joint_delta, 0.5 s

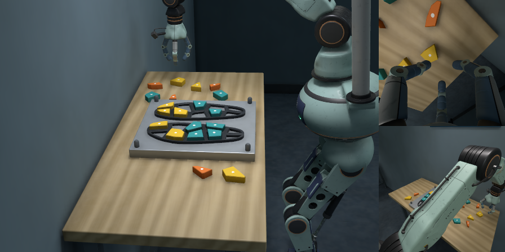R joints 16 39 80 3 54 68, 558 -162 96, 1 0 -100, 8 -100 0, 51, tips 0 -33 147, 29 16 146, -29 17 146. Torso joints 291. Base. Camera 240 1673 784, 13 -87 -47, -99 -13 -4

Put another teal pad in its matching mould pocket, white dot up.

R371563409483530452500t500500500i500500500m500500500 B500500500
